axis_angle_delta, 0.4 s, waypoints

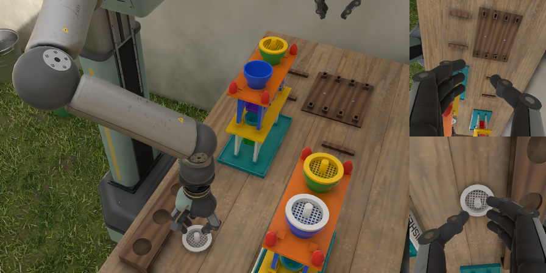R 418 -429 74, -3 0 -100, -100 0 3, 27, tips 0 -23 145, 23 22 146, 0 22 146, -23 22 146. L 535 232 338, -1 1 -100, 100 9 -1, 40, tips 0 29 145, 23 -28 147, 0 -28 147, -23 -28 147. Base. Camera 679 -890 943, -31 62 -72, 90 44 -1

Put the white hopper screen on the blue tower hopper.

right position: 0.0 0.0 0.0; gripper: 2.7; thumb: 0.0 -0.1 0.0; index: 0.0 0.0 0.0; middle: 0.0 0.0 0.0; ring: 0.0 0.0 0.0
left position: 1.1 2.1 -0.4; rotation: 0.57 -0.82 -0.02 0.6; gripper: 4.1; thumb: 0.0 0.1 0.0; index: 0.0 0.0 0.0; middle: 0.0 0.0 0.0; ring: 0.0 0.0 0.0
base: 0.0 0.0 0.0
